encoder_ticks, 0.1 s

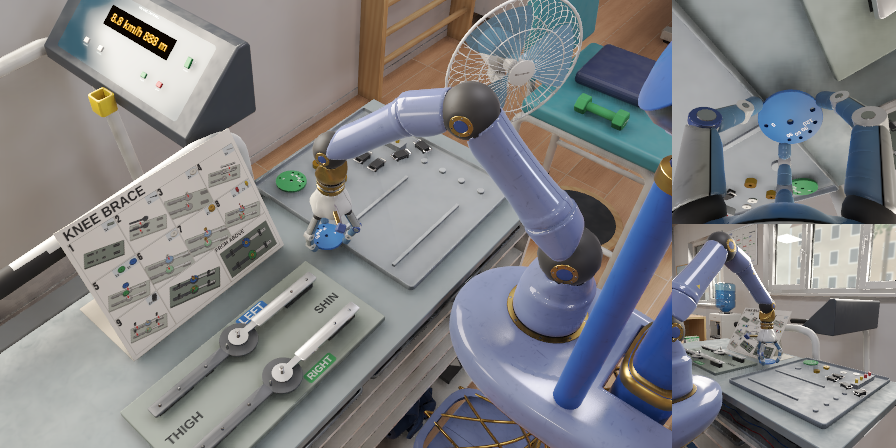R joints -17 36 -5 97 4 47 -14, 538 113 46, 1 0 -100, 91 41 0, 72, tips 0 -36 146, 41 24 147, -41 25 146. Torso joints 538. Base. Camera -123 888 1138, 44 -53 -72, -76 -65 1
1851,2457,1990,3149,2089,2585,1894,72,0,-36,146,41,24,147,-41,25,146,538,0,0,2048

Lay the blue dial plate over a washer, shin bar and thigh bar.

1838,2448,1990,3155,2088,2587,1908,57,0,-30,145,32,20,146,-32,21,145,538,0,0,2048
